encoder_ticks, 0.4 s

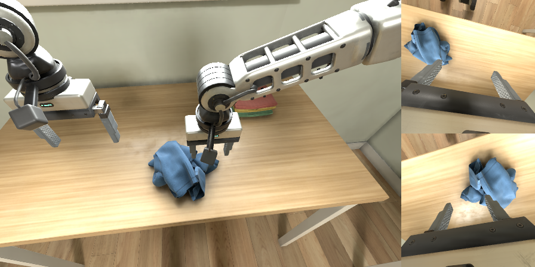R joints 103 23 -115 112 -93 67 -91, 389 -59 949, 11 0 -99, 0 100 0, 72. L joints 125 49 -125 118 -73 74 -120, 382 203 1042, 0 0 -100, 0 100 0, 110. Torso joints 460. Base. Head -6 49. Camera 118 -8 1331, 66 -6 -75, -10 -100 0
3218,2308,735,3325,985,2807,1010,72,3474,2603,627,3396,1218,2887,686,110,460,0,0,2048,1984,2602

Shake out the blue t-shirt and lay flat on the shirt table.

3183,2239,670,3415,719,2806,1268,47,3474,2603,626,3396,1218,2887,685,110,460,0,0,2048,1984,2602
